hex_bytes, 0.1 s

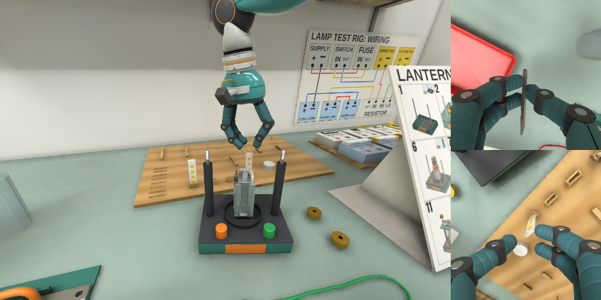R 52 145 376, 17 98 5, -86 12 49, 19, tips 0 -19 145, 12 18 146, -12 17 146. L -450 160 91, 1 97 25, 75 -17 63, 0, tips 0 6 145, 12 -10 146, -12 -9 146. Base. Head -16 24. Camera 1079, 0 41 91, 100 0 0

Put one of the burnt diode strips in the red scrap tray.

800800800800800800D8980080080080080080080080080083E70184787688089CFFF800800800800800800800800800800800800800800
